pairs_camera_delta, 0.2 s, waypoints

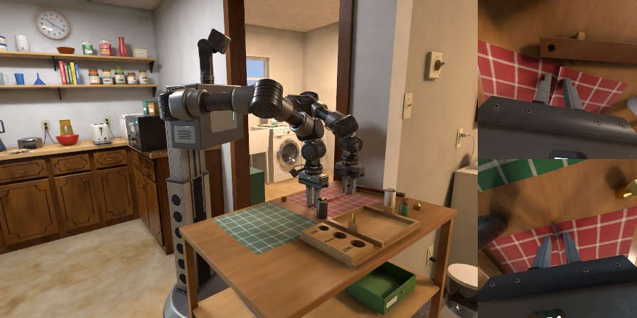R 289 172 1036, 4 98 21, -53 -16 84, 24. L 476 139 1151, 5 98 21, 59 14 -79, 23. Base. Camera 1273, -4 -98 -21

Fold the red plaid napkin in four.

R: position x=+0 y=+3 z=+0 grip=-3 | L: position x=+0 y=+2 z=+0 rotation rx=+0.0 ry=+0.0 rz=+0.1 grip=-3 | base forward=+0 left=+0 turn_left=+0.0
